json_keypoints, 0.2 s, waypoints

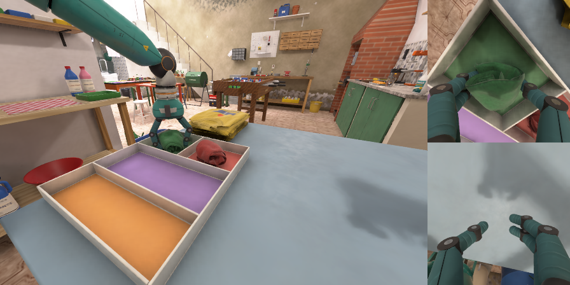R 435 -160 123, -1 0 -100, 35 -94 -1, 36, tips 0 -27 145, 12 26 147, -12 26 146. L 524 380 23, 0 0 -100, 66 -75 0, 64, tips 0 41 146, 12 -40 147, -12 -40 147. Base. Head 29 26. Camera 189 44 247, 79 43 -44, 48 -88 0
{"right": {"points": [436.1, -160.6, 243.4, 425.7, -133.9, 123.6, 445.2, -186.4, 123.3], "thumb": [0.0, -27.1, 145.2], "index": [11.5, 26.1, 146.8], "middle": [-11.5, 25.9, 146.5]}, "left": {"points": [523.7, 380.7, 142.8, 551.0, 348.9, 22.9, 496.2, 411.9, 22.8], "thumb": [0.0, 41.0, 145.9], "index": [11.5, -39.6, 146.8], "middle": [-11.5, -39.6, 146.7]}, "base": [0.0, 0.0, 0.000], "head": [0.498, 0.452]}

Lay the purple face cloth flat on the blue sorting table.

{"right": {"points": [436.1, -160.6, 243.4, 425.8, -134.1, 123.6, 445.1, -186.2, 123.3], "thumb": [0.0, -26.7, 145.3], "index": [11.5, 26.4, 146.4], "middle": [-11.5, 25.4, 146.7]}, "left": {"points": [524.2, 381.0, 142.8, 552.6, 347.8, 22.9, 495.4, 413.5, 22.8], "thumb": [0.0, 43.4, 145.8], "index": [11.5, -42.4, 146.8], "middle": [-11.5, -42.2, 146.7]}, "base": [-0.1, 0.0, 0.000]}
